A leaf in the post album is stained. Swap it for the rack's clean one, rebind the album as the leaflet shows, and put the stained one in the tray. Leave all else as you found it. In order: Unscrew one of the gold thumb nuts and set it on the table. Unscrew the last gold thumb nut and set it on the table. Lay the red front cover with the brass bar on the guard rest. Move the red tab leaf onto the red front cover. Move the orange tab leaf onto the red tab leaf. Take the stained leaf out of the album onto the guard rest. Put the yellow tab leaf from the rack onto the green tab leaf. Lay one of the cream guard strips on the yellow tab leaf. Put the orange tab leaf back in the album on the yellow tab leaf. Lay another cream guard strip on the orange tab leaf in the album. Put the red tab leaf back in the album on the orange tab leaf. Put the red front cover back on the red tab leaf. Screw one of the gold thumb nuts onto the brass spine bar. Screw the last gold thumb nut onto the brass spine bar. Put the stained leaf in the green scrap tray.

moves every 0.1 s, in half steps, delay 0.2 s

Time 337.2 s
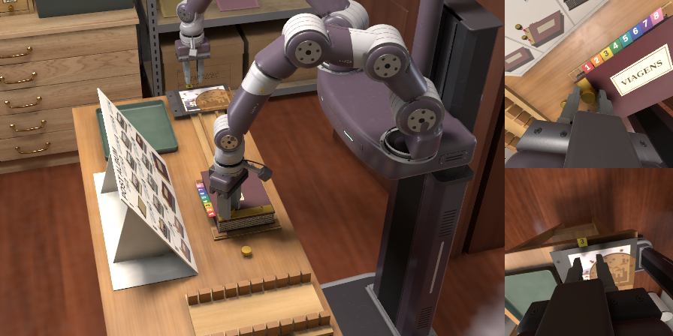C539 R462799731500600500596500527028e502689710 L490798583500600500541500591033e530683585

L503498501498394501500
L503498501500394500500
L503498498500392500500
L503498498500392500500
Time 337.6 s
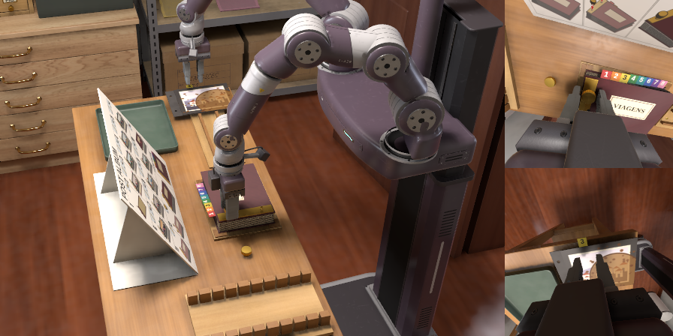C539 R462799731500600500596500527028e502689710 L490798583500600500460500592033e530683586

L502498499498392501500
L502500499498392501500
L502500499501394502500
L503498498501392502500
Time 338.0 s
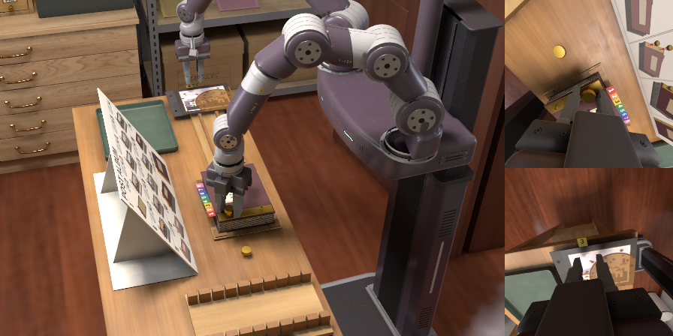C539 R462799731500600500596500527028e502689710 L490797583500600500405500532033e530683586

L503498498498392501500
L502498499498392501500
L502498499500394500500
L502498499500394500500
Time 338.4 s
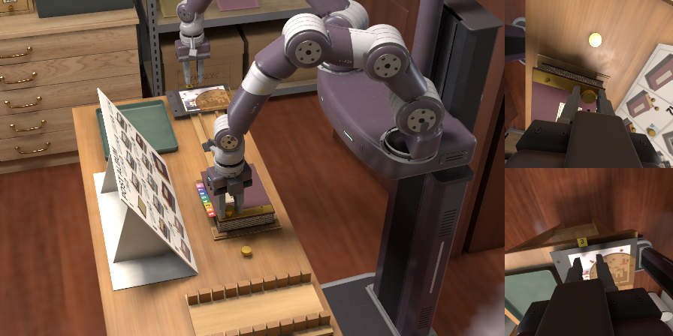C539 R462799731500600500596500527028e502689710 L490798583500600500408500460033e530683585

L502500499500402500500
L503498498500440500500
L503498498500478500500
hold
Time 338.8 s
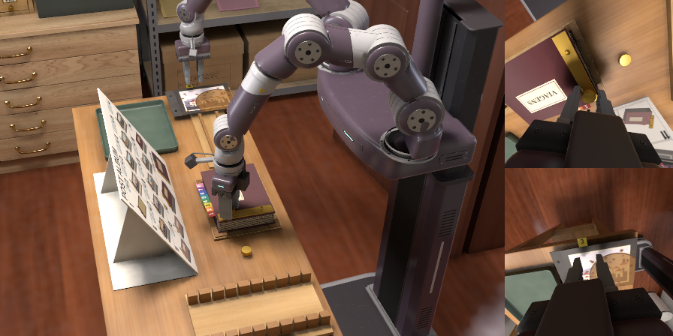C539 R462799731500600500596500527028e502689710 L490798583500600500474500403033e530683585

L503498501498502501492
hold
L502498499500500500492
hold
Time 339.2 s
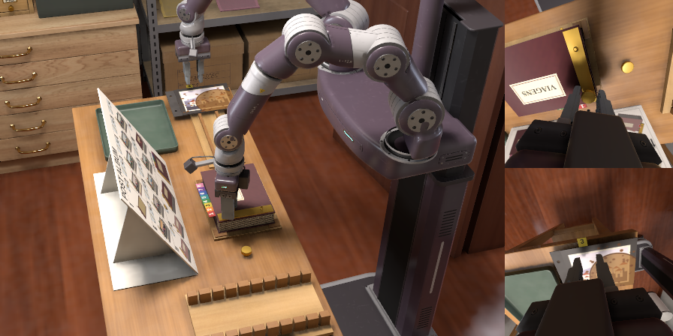C539 R462799731500600500596500527028e502689710 L490797583500600500484500401025e530683585

L502500499500508500500
L502500499500546500500
L502500499503588501492
L502500499503606501500
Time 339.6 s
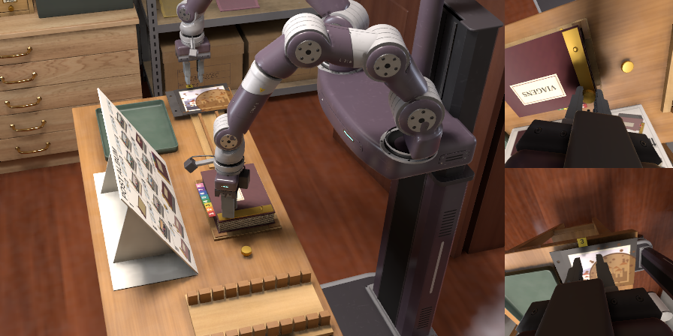C539 R462799731500600500596500527028e502689710 L490797583500600500483500402023e530683586

L502500499500608500500
L502500499500606500500
L502500499502606499500
L503500498502608499500
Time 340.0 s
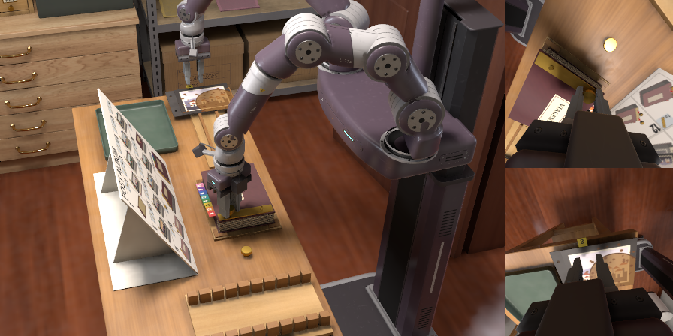C539 R462799731500600500596500527028e502690710 L490797583500600500419500441023e530683586

L503500498502608499500
L503500498502608499500
L503500498502606499500
L503500498502606499500
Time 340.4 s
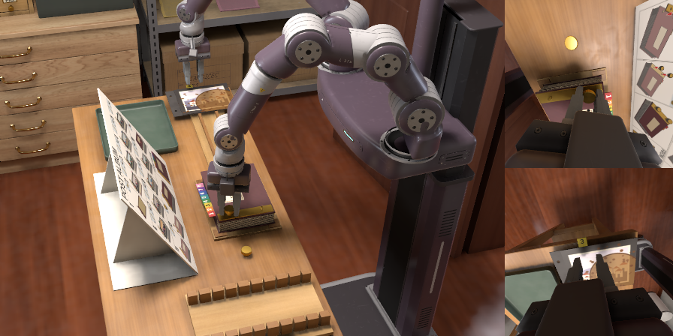C539 R462799731500600500596500527028e502690710 L490798583500600500402500520023e530683585

L503500498500608500500
L503500498500608500500
L503500498500608500500
L503500498500608500500
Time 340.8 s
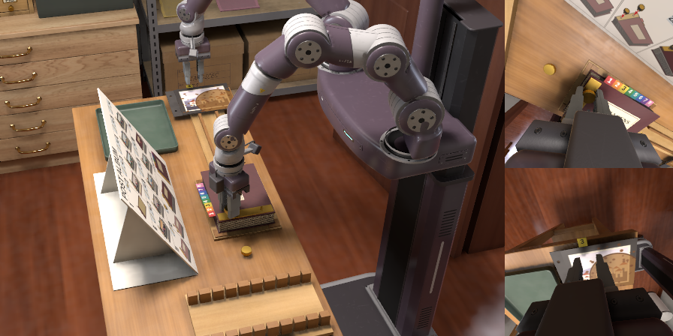C539 R462799731500600500596500527028e502689710 L490798583500600500439500580023e530683585

L503500498500608500500
L503500498500608500500
L503500498502608499500
L503500498502608499500
